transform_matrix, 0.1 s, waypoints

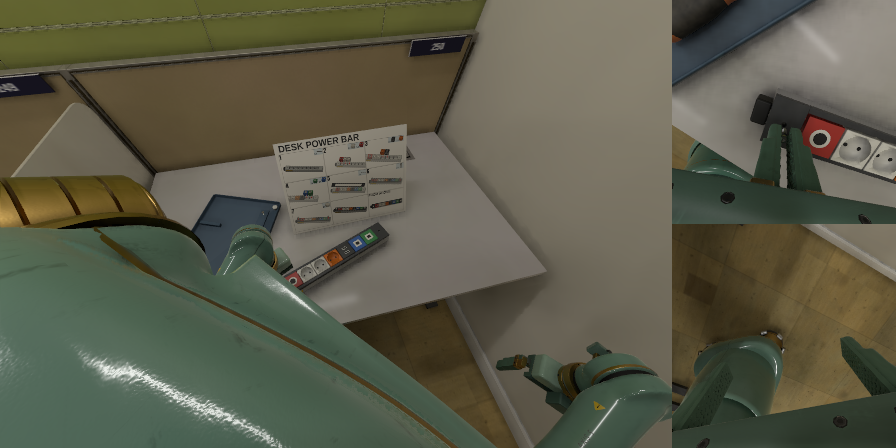R 358 -311 801, 0 0 -100, 0 -100 0, 110. L 170 298 829, 0 0 -100, 98 -21 0, 8. Base. Head 37 56. Camera 103 43 1423, 45 34 -83, 61 -80 0
right matrix: 1.000 0.000 0.000 0.358 0.000 -1.000 -0.004 -0.311 0.000 0.004 -1.000 0.801; gripper: 0.110
left matrix: 0.214 0.977 -0.004 0.170 0.977 -0.214 -0.002 0.298 -0.003 -0.004 -1.000 0.829; gripper: 0.008
base: 0.000 0.000 0.000
head: 0.650 0.970

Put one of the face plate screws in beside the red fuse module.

right matrix: 1.000 0.000 0.000 0.358 0.000 -1.000 0.001 -0.311 0.000 -0.001 -1.000 0.801
left matrix: 0.224 0.975 -0.003 0.169 0.975 -0.224 -0.002 0.298 -0.003 -0.003 -1.000 0.821; gripper: 0.000
head: 0.650 0.959
